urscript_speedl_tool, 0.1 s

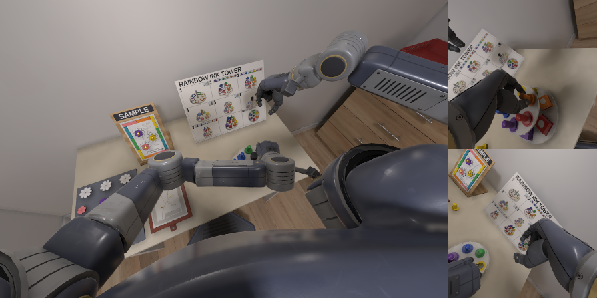R 141 370 375, 0 100 0, -65 0 76, 19, tips 15 23 125, 15 71 125, 7 43 74, -10 40 66, -21 39 60. L 166 532 258, 0 99 11, -17 10 -98, 2, tips 16 -35 125, 15 -61 125, 6 -45 63, -10 -43 56, -22 -42 51. Base. Head -15 60. Camera 661, 0 87 50, 100 0 0

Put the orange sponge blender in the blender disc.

speedl(in_tool([0.000, 0.000, 0.000, 0.00, 0.00, 0.00]), a=5) # right
rq_move(207) # right
set_thumb([0.000, 0.000, 0.000]) # right
set_index([0.000, 0.000, 0.000]) # right
set_middle([0.000, 0.000, 0.000]) # right
set_ring([0.000, 0.000, 0.000]) # right
set_little([0.000, 0.000, 0.000]) # right
speedl(in_tool([0.005, 0.006, 0.024, 0.00, 0.00, 0.00]), a=5) # left
rq_move(255) # left
set_thumb([-0.007, 0.053, 0.017]) # left
set_index([-0.007, -0.053, 0.019]) # left
set_middle([0.000, 0.000, 0.000]) # left
set_ring([0.000, 0.000, 0.000]) # left
set_little([0.000, 0.000, 0.000]) # left
set_base([0.000, 0.000, 0.00])
set_head([0.00, 0.00])
